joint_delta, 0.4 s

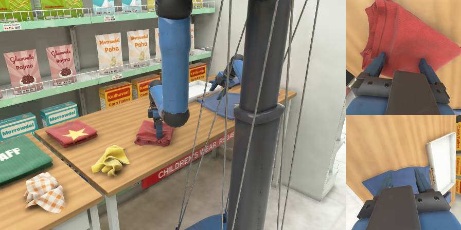R joints 29 -17 126 24 -89 -117, 398 -290 929, 47 20 -86, 88 -3 48, 60. L joints -20 -7 104 0 -97 84, 372 110 825, 0 0 -100, 90 -44 0, 94. Torso joints 746. Base. Camera -702 770 1454, 75 -52 -40, -58 -82 -1

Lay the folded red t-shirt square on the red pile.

L509470528500502623500 B500500500
